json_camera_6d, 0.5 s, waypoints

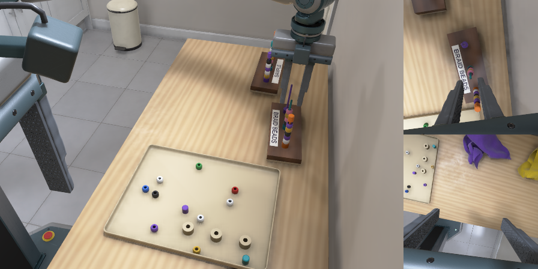R -162 95 319, 0 74 68, -18 66 -72, 128. L 221 -89 871, 0 74 68, 96 19 -20, 30. Base. Camera 655, 0 -74 -68
{"right": {"position": [-0.162, 0.095, 0.319], "rotation": [0.983, 0.128, -0.133, -0.185, 0.664, -0.725], "gripper": 0.128}, "left": {"position": [0.221, -0.089, 0.871], "rotation": [0.278, -0.649, 0.709, 0.961, 0.190, -0.202], "gripper": 0.030}, "base": [0.000, 0.000, 0.000]}

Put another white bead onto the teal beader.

{"right": {"position": [-0.162, 0.095, 0.319], "rotation": [0.983, 0.128, -0.133, -0.185, 0.664, -0.725], "gripper": 0.128}, "left": {"position": [0.161, -0.031, 0.804], "rotation": [0.422, -0.614, 0.667, 0.907, 0.286, -0.310], "gripper": 0.030}, "base": [0.000, 0.000, 0.000]}
